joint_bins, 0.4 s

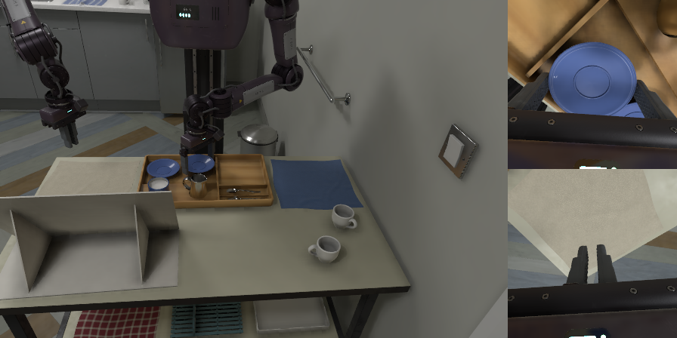R joints 90 93 -121 124 -64 -16 56, 286 -377 163, 0 0 -100, 87 -49 0, 11. L joints -10 16 -54 106 -18 -86 -60, 214 -12 40, 0 0 -100, 73 -69 0, 109. Torso joints 900. Base. Camera 1239 42 758, -81 11 -58, 8 99 7

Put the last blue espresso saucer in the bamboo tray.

128 128 128 128 128 128 128 26 131 129 125 122 129 133 130 239 128 128 128 128
